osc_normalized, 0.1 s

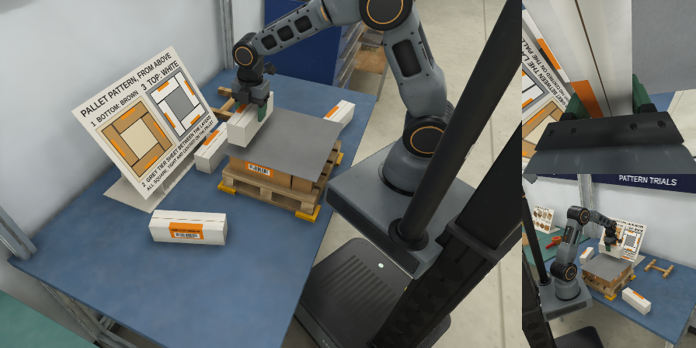R 458 244 232, 0 -1 -100, -88 -48 1, 56. Base. Camera -220 715 791, 57 -43 -70, -60 -80 0

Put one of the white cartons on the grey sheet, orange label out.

[0.001, -0.006, -0.049, 0.000, 0.000, 0.000, 0.01, 0.000, 0.000, 0.000]
